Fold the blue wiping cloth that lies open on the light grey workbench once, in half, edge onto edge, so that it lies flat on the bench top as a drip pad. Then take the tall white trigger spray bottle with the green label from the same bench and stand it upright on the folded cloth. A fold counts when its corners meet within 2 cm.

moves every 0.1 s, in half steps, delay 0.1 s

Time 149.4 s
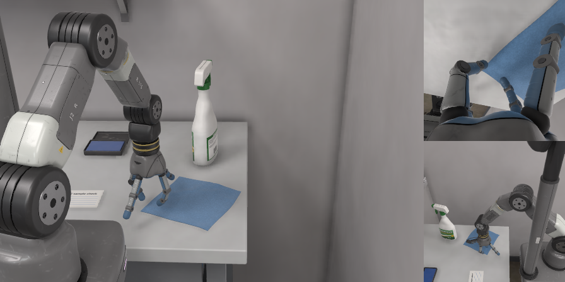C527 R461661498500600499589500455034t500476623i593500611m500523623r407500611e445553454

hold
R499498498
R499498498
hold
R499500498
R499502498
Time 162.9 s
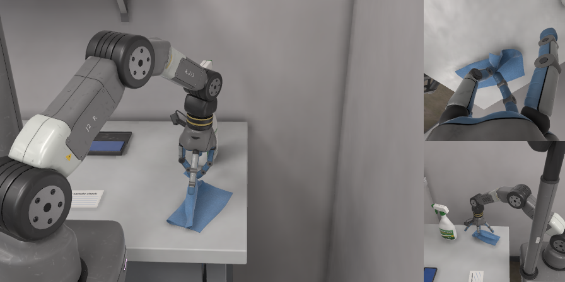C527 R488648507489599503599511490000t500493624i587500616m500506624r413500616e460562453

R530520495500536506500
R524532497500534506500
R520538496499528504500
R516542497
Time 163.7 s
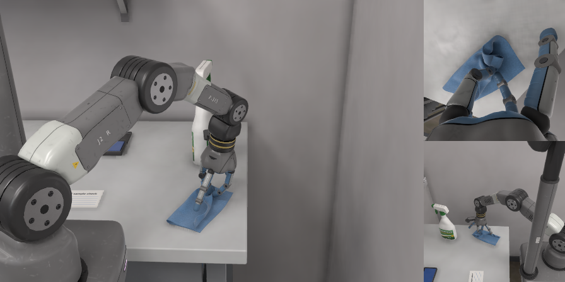C527 R498661506484598507589518458000t500493624i587500616m500506624r413500616e468573454

hold
hold
hold
R497496499
hold
hold
R497498499
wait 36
Rt500506497
Rt500501498i502500499m500498498r498500499
Rt500492499i506500495m500508499r494500495
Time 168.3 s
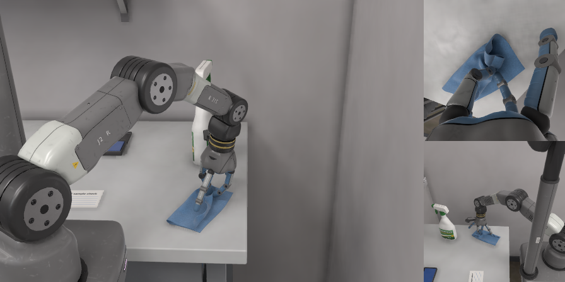C527 R498661506484598507589517458000t500493624i587500616m500506624r413500616e468573455

Rt500486499i509500493m500515499r491500493
Rt500486500m500516500
Rm500511501
Rt500497500
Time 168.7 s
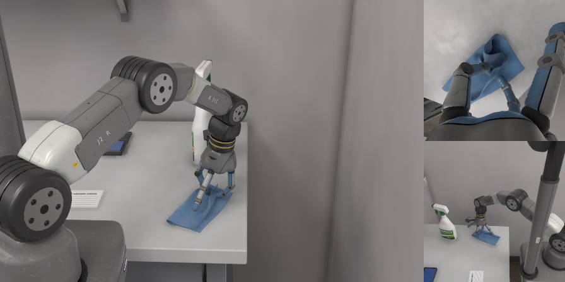C527 R498661506484598507589517458025t500480623i595500610m500518623r405500610e468573455

Rm500502500
R499496496
R510486491
R519472488
R510456497
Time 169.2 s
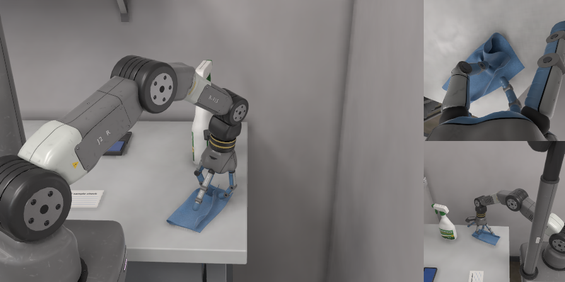C527 R499660506484598507589517458030t500478623i596500609m500521623r404500609e469573454

R492448509499500496500
R479462521496500487500
R473484527491500480500
R473498527491500480500
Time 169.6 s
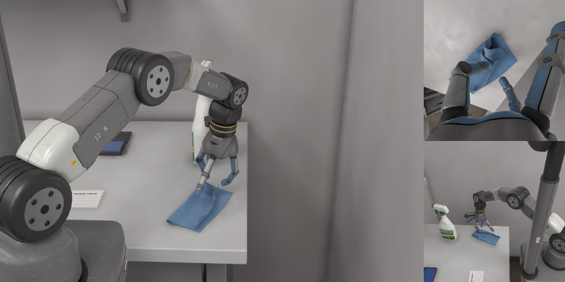C527 R499651507488599506590513458030t500478623i596500609m500522623r404500609e466568454

R479502521493500483500
R488500510
R494498502
hold
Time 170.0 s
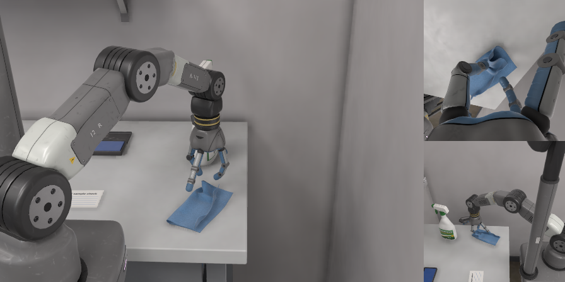C527 R495652512500600500591500458030t500478623i596500609m500522623r404500609e461569458

hold
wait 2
R499500496
hold
R499498496
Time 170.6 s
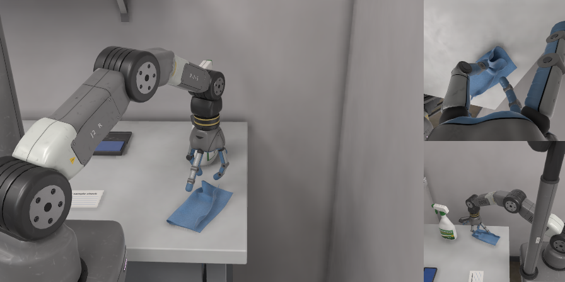C527 R495652512500600500591500458030t500478623i596500609m500522623r404500609e461569458

hold
hold
R493504483
R486512471
R485514465
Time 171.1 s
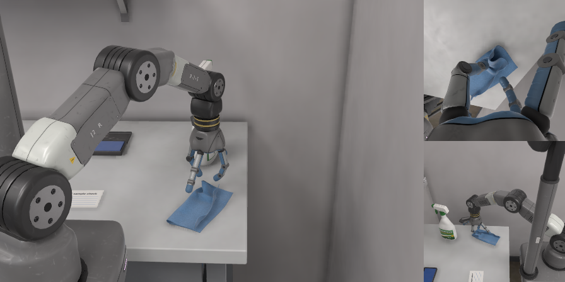C527 R494652511500600500591501458030t500478623i596500609m500522623r404500609e461568457

R485516467
R490524476
R499530490
R510526505
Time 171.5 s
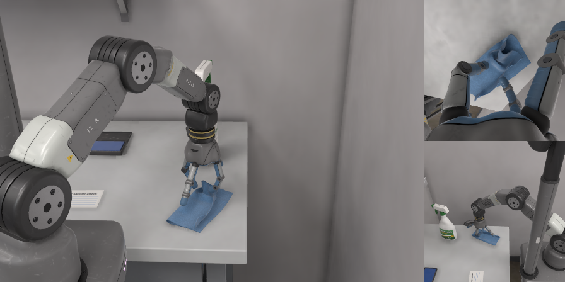C527 R492657505500600501591501458030t500478623i596500609m500522623r404500609e460564455

R518516517
R524506524
R527502525
R531500524
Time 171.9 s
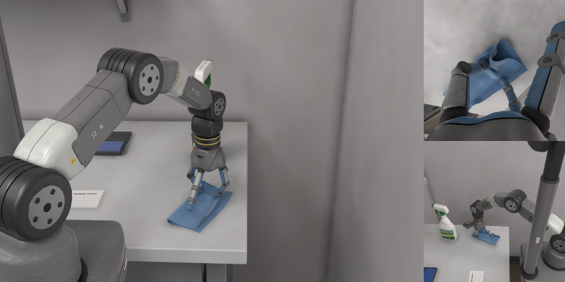C527 R496661508499600500591501458030t500478623i596500609m500522623r404500609e463571457

R534500521
R533498519
R533494517
R525484513
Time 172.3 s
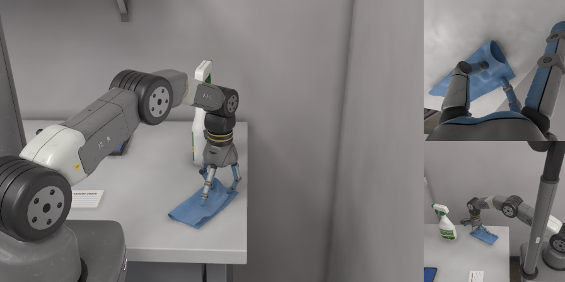C527 R503662513499600500591501458030t500478623i596500609m500522623r404500609e466582460

R515472508
R502464499
R489464493
R475470489
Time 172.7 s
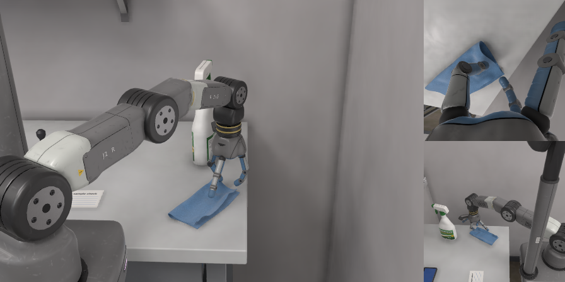C527 R507657515499600500591501458030t500478623i596500609m500522623r404500609e468589460

R467476483
R465478482
R467480483
R477488488
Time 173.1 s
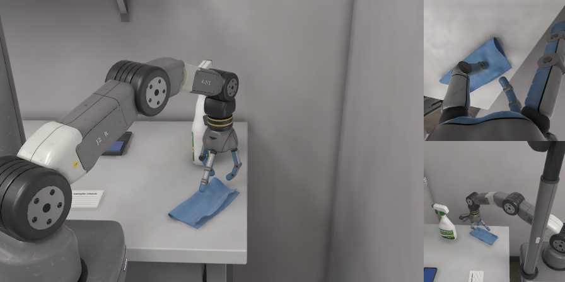C527 R501652513500600500591500458030t500478623i596500609m500522623r404500609e465574458

hold
hold
hold
hold
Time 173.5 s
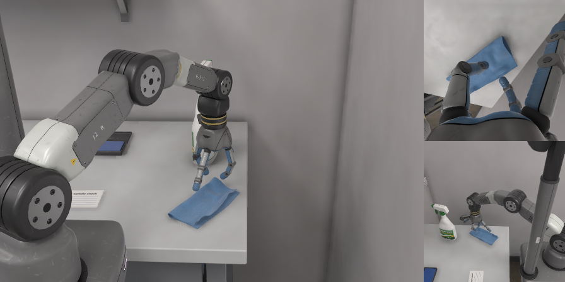C527 R499651512500600500591500458030t500478623i596500609m500522623r404500609e463571457

R503516503500506500500
R509536508500514500500
R509542510499516498500
R509538508499514498500
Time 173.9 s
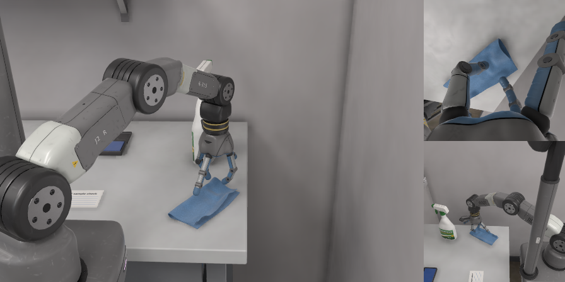C527 R500656513499600500588500452030t500478623i596500609m500522623r404500609e464575458

R506530505500510500500
R503520503500508500500
R500510500
R497500499
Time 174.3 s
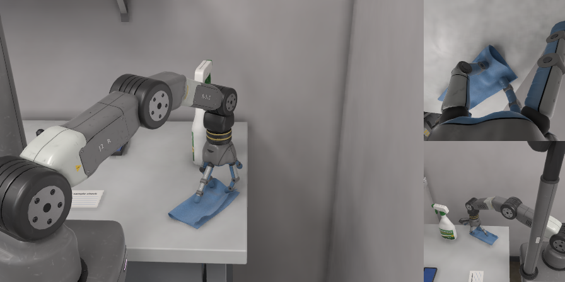C527 R502662514500600499584500445030t500478623i596500609m500522623r404500609e465583460

R497478497
R496460493
R485460473
R472468452
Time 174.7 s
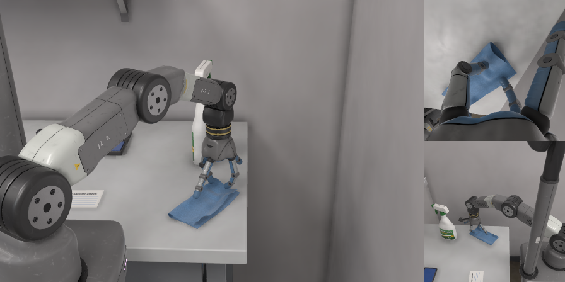C527 R501658513500600500584500445030t500478623i596500609m500522623r404500609e465580460

R461480437
R457492430
R456498428
R459498429
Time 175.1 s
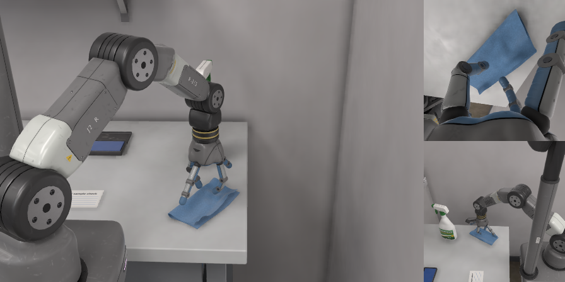C527 R493655500500600500584500446030t500478623i596500609m500522623r404500609e461562453

R459498429
R459500431
R467514441498502501500
R478528457
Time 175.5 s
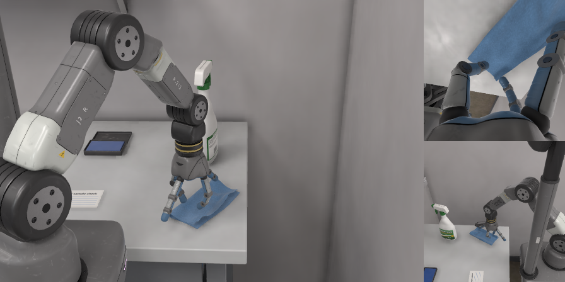C527 R485655486500600500584500446030t500478623i596500609m500522623r404500609e457551446

R490534476
R499530492
R501518497
hold
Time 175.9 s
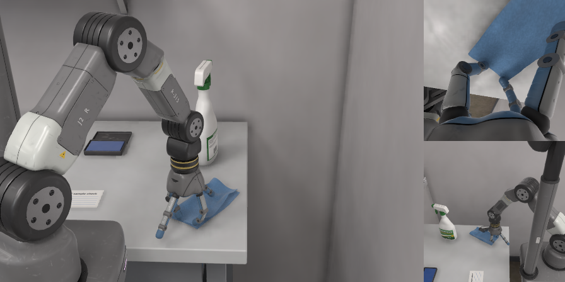C527 R483662481500600499583500445030t500478623i596500609m500522623r404500609e458552446

hold
R499494496
R497478499
R499456503
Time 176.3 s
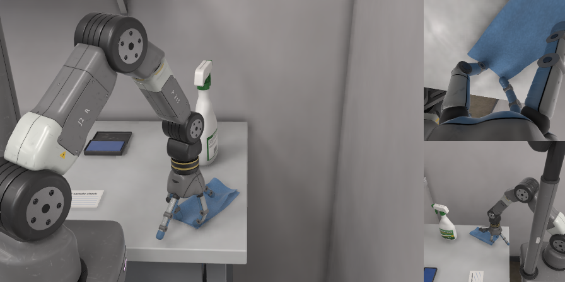C527 R483662481500600499583500445030t500478623i596500609m500522623r404500609e458552446

R500434513
R501422523
R503416537
R507416548
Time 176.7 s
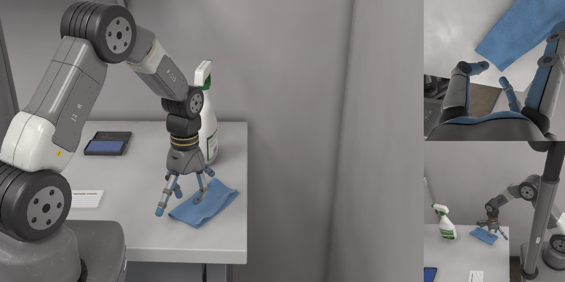C527 R484648485500600499583500445030t500478623i596500609m500522623r404500609e455547443

R508420552
R505424549
R505434541
R504448532
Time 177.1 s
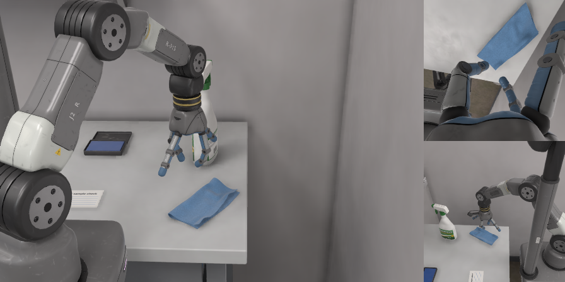C527 R485631496500600499583499445030t500478623i596500609m500522623r404500609e452546443

R502470518
hold
hold
hold
R499480515510496497500t500488500m500512500
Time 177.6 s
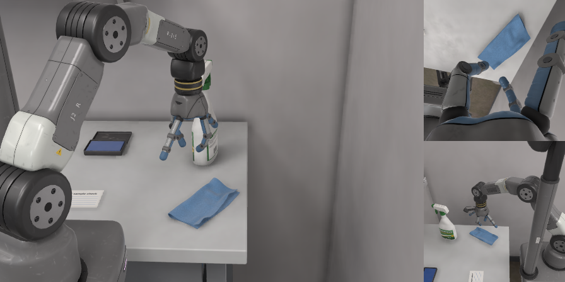C527 R486626500500600499583499445030t500478623i596500609m500522623r404500609e452547444

R498462532517492493500t500485500m500515500
R498448545522490489500
R499442551525488488500
R498438553527486487500
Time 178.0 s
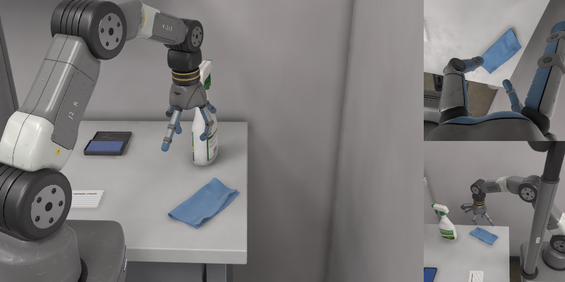C527 R486619507505599510586501449055t500465623i596500609m500533623r404500609e450545443

R499438555527486487500
R499436557528488489500
R499436557530488488500
R499438557529486486500
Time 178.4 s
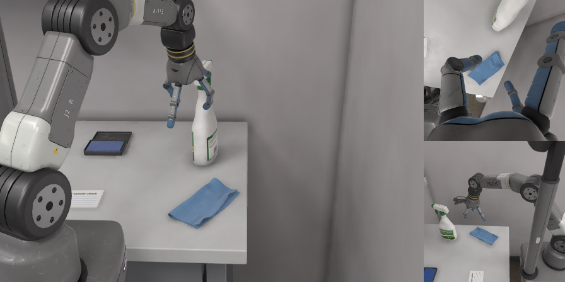C527 R486606520511595530591502458060t500463623i596500609m500536623r404500609e448543442

R499438555527486487500
R498440553527488487500
R499444551526490490500
R499452544522490491500
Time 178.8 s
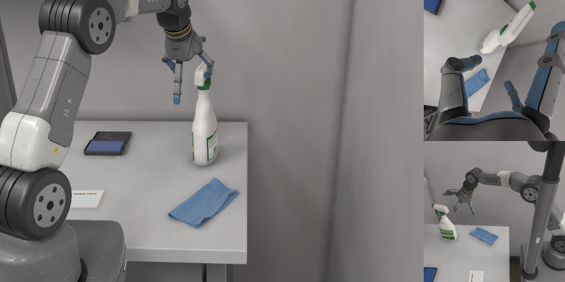C527 R486592533516585550595501468060t500463623i596500609m500536623r404500609e447543442

R498462534518492492500
R499476517
R499490503504498499500
hold
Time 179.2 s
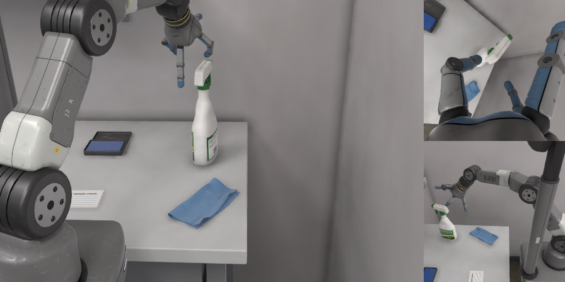C527 R486585541517577561596500473060t500463623i596500609m500536623r404500609e447544444

hold
R504516513
R509536529
R511546534
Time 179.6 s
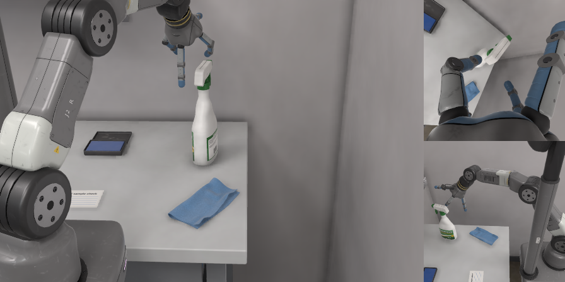C527 R487586542517577562596500474060t500463623i596500609m500536623r404500609e448545445

R511544534
R512544532
R512542532500498500500
R509536529
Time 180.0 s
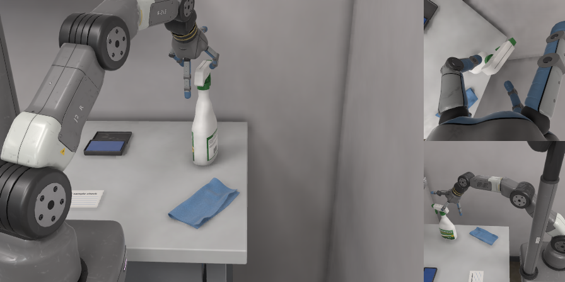C527 R490596550517577561596500474060t500463623i596500609m500536623r404500609e451554453

R507528521
R503514510
hold
hold
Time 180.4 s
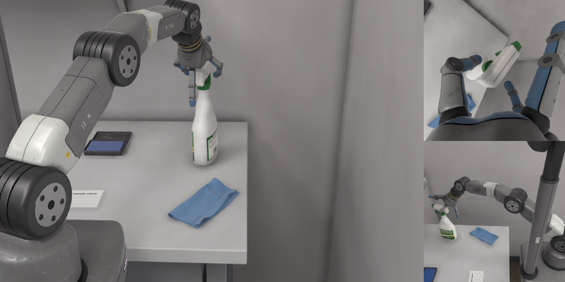C527 R492603555516577561597500474060t500463623i596500609m500536623r404500609e453562458

hold
hold
Rt500512500m500488500
hold
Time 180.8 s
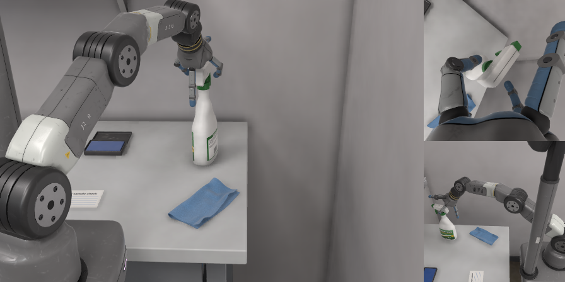C527 R492603555516577562597500474059t500464623i596500609m500536623r404500609e453562458

Rt500513500m500488500
Rt500513500m500488500
Rt500513500m500488500
Rt500506500m500488500
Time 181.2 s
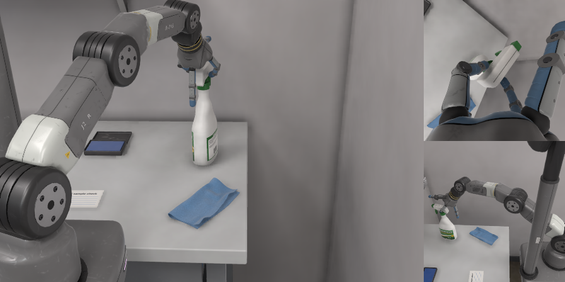C527 R492603555516577562597500474028t500480624i596500609m500522623r404500609e453562458

Rt500501499m500494499
Rt500507496m500492496
Rt500519490i497500502m500480487r503500503
Rt500527483i495500504m500469477r505500504
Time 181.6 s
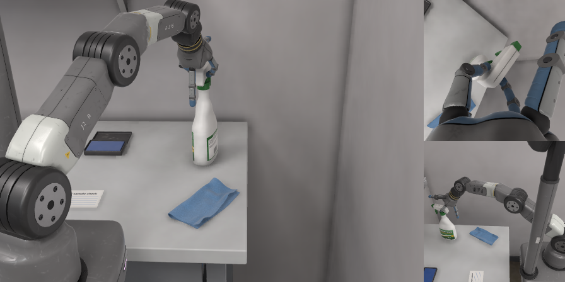C527 R492603555516577562597500474020t500483624i596500609m500517623r404500609e453562458

Rt500528481i495500504m500466473r505500504
Ri495500504m500465472r505500504
Ri495500504r505500504
Ri494500504r505500504
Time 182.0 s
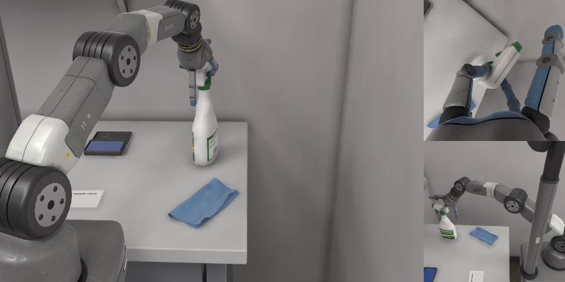C527 R492603555516577562597500474017t500486623i590500613m500516623r410500613e453562458

Ri494500504r506500504
Ri494500504r504500503
Ri494500503
R499494496i494500503r502500501
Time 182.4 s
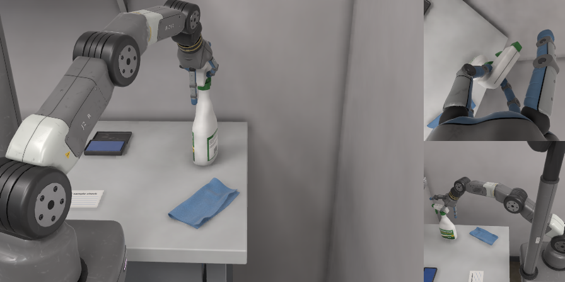C527 R492603555516577562597500474017t500486623i584500618m500516623r415500617e453562458

Rr501500500
Ri495500502
Ri496500502r502500501
Rr505500502
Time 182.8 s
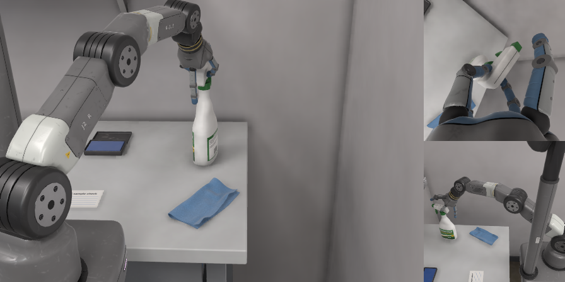C527 R492603555516577561597500474017t500486623i578500621m500517623r417500618e453562458

R496490495
R496476489502502499500
R497458478r504500502
R497446457502506499500
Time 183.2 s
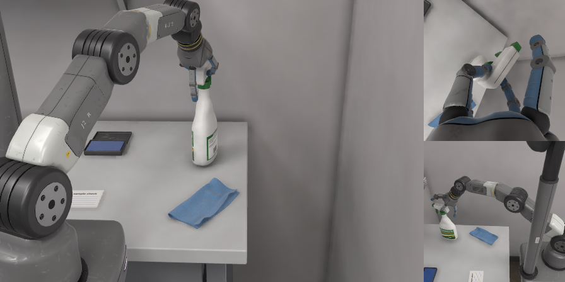C527 R492601555517577562596500474017t500486623i576500622m500517623r422500620e453561457

R496444434500512500500
R495458420499516498500
R496476415499518498500
R495488413500518500500
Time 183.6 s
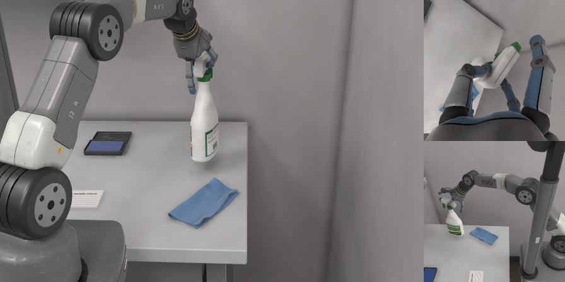C527 R492592541523577560594500465017t500486623i575500622m500517623r425500622e449547446

R495490411500518500500
R497492411500516500500
R497492411498516501500
R495494413498518501500
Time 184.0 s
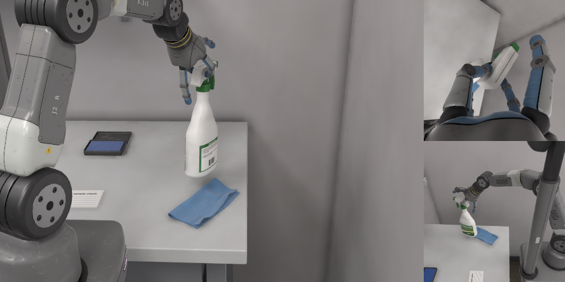C527 R492592522530576557588500453017t500486623i575500622m500517623r425500622e443536432

R496496415500518500500
R497506419500516500500
R498518427497514499500
R498528448497510499500
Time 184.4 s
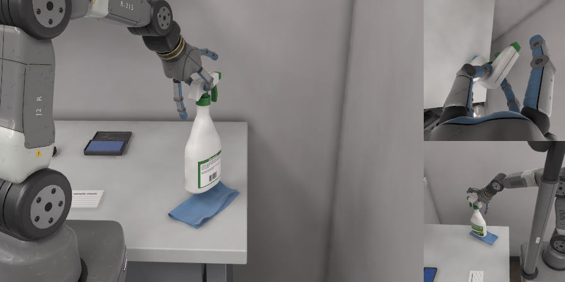C527 R491594504537577553582500443017t500486623i575500622m500517623r425500622e437530419

R497528470500506500500
R498518486
R498508494
R499504496
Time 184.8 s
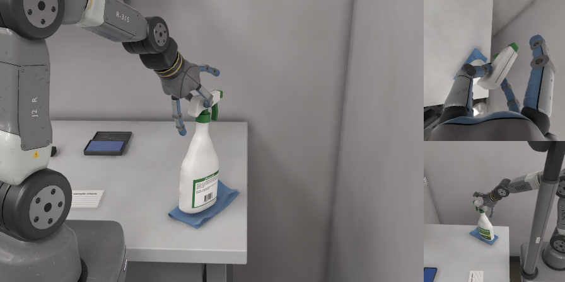C527 R491600499539577551580500439017t500486623i575500622m500517623r425500622e436530416

R499502496
R497500497
R497498497
R496496495
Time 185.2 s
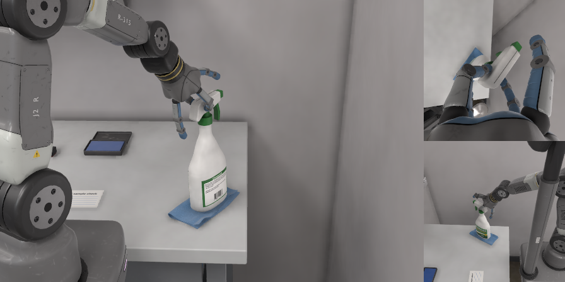C527 R492602499539577551580500439017t500486623i575500622m500517623r425500622e436530416

hold
hold
hold
hold
hold
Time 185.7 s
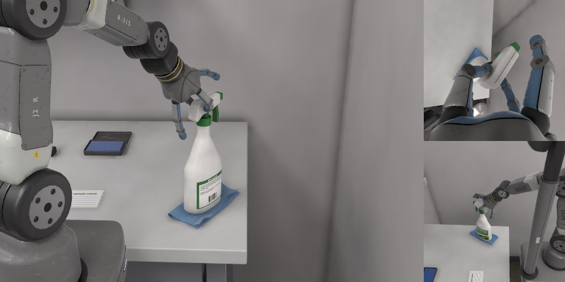C527 R491602499539577551580500439017t500486623i575500622m500517623r425500622e436530416

R497496497
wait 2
R499496498
R499500498
R499504496
R497506497
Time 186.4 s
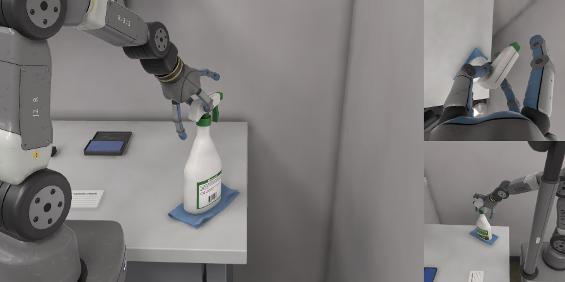C527 R491602499539577551580500440017t500486623i575500622m500517623r425500622e436530417

R499494498
hold
hold
hold
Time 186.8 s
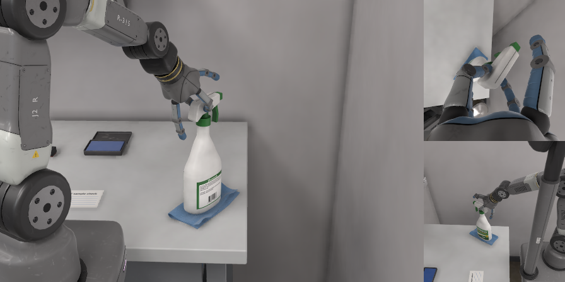C527 R491602499539577551580500440017t500486623i575500622m500517623r425500622e436530417

hold
hold
R499498498t500515492m500477487
Rt500501499m500497499
Rt500498500m500502500
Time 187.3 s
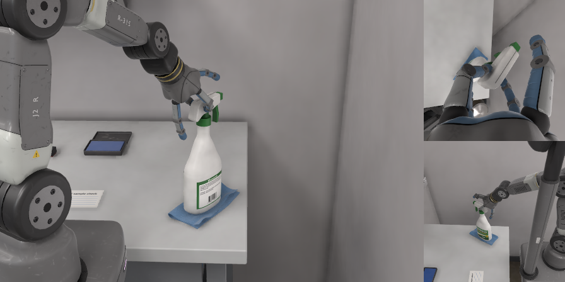C527 R491602499539577551580500440018t500486623i575500622m500517623r425500622e436530417

Rt500496500m500504500
Rt500491500i505500498m500509500r495500498
Rt500477499i511500494m500522499r488500494
Rt500479500i512500493m500519500r488500493
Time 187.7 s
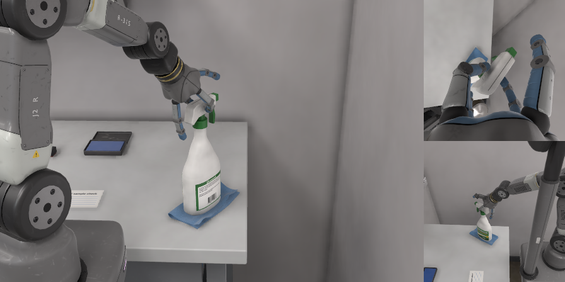C527 R491602499539577551580500440031t500478623i578500621m500523623r422500621e436530417

Rt500486500i511500493r489500493
Ri511500492r492500494
Ri509500494m500502500r491500493
R494492494i506500495
